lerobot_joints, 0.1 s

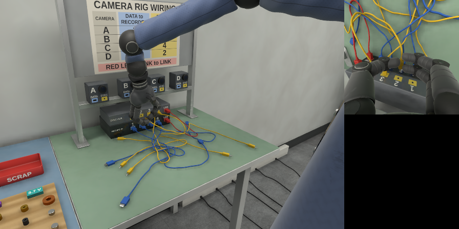R joints 102 11 -122 79 -72 4 61, 909 -72 883, 15 -22 -96, -9 97 -24, 3, tips 0 -15 159, 15 10 160, -15 12 160. Torso joints 705. Base. Camera 63 336 1296, 78 -50 -38, -53 -85 2
{"j1.pos": 102.0, "j2.pos": 10.7, "j3.pos": -122.1, "j4.pos": 78.9, "j5.pos": -71.5, "j6.pos": 3.6, "j7.pos": 61.0, "grip.pos": 2, "thumb_x.pos": 0.0, "thumb_y.pos": -14.7, "thumb_z.pos": 159.1, "index_x.pos": 15.2, "index_y.pos": 9.8, "index_z.pos": 159.6, "middle_x.pos": -15.2, "middle_y.pos": 12.3, "middle_z.pos": 160.4, "t1.pos": 704.7, "forward.pos": 0.0, "left.pos": 0.0, "turn_left.pos": 0.0}

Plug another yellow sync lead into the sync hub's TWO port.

{"j1.pos": 102.0, "j2.pos": 10.5, "j3.pos": -122.0, "j4.pos": 78.2, "j5.pos": -71.6, "j6.pos": 3.9, "j7.pos": 60.4, "grip.pos": 0, "thumb_x.pos": 0.0, "thumb_y.pos": 1.0, "thumb_z.pos": 148.6, "index_x.pos": 15.2, "index_y.pos": -2.1, "index_z.pos": 152.5, "middle_x.pos": -15.2, "middle_y.pos": -2.7, "middle_z.pos": 152.3, "t1.pos": 704.7, "forward.pos": 0.0, "left.pos": -0.1, "turn_left.pos": 0.0}
